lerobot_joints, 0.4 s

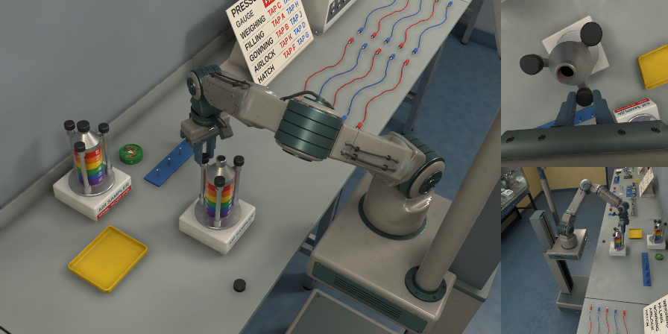R joints -67 53 -74 109 57 66 169, 515 136 239, 0 0 -100, 33 94 0, 25. Torso joints 614. Base. Camera -51 996 1249, 32 -63 -71, -85 -52 8
{"j1.pos": -67.0, "j2.pos": 52.9, "j3.pos": -74.1, "j4.pos": 109.3, "j5.pos": 57.3, "j6.pos": 66.0, "j7.pos": 169.5, "grip.pos": 22, "t1.pos": 613.9, "forward.pos": 0.0, "left.pos": 0.0, "turn_left.pos": 0.0}

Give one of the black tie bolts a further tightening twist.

{"j1.pos": -66.9, "j2.pos": 53.1, "j3.pos": -74.2, "j4.pos": 109.3, "j5.pos": 57.6, "j6.pos": 66.1, "j7.pos": 170.6, "grip.pos": 36, "t1.pos": 613.8, "forward.pos": 0.0, "left.pos": 0.0, "turn_left.pos": 0.0}
